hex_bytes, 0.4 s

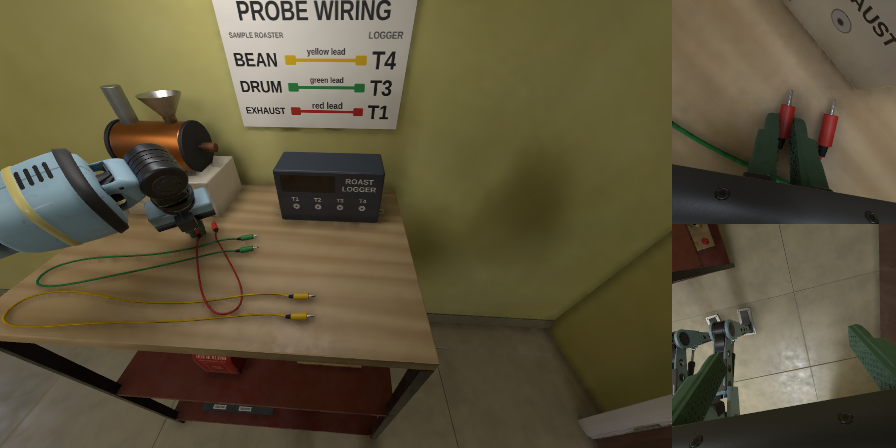R 448 199 22, 0 100 0, 100 0 -7, 110. L -343 372 409, -20 93 31, 84 0 54, 11. Base. Head 4 40. Camera 389, 0 65 76, 100 0 0

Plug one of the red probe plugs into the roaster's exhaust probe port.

80080080080080080000086B7FD6F2800800800FFF800800800800800
